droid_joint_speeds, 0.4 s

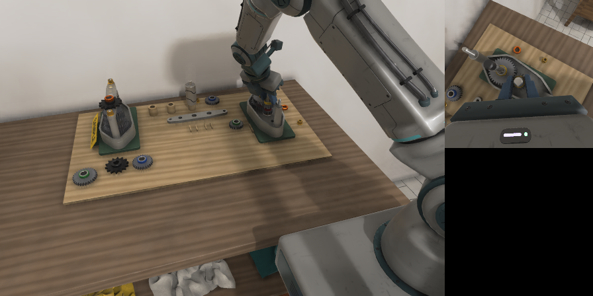R joints -36 48 -31 96 -12 32 -98, 647 44 99, 27 -42 -87, -84 -55 0, 25. Torso joints 554. Base. Camera -132 403 613, 74 -20 -64, -27 -96 -1

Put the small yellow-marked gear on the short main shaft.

[0.01, 0.03, 0.01, 0.00, 0.00, -0.03, 0.02, 1.00, 0.000, 0.000, 0.000, 0.000]
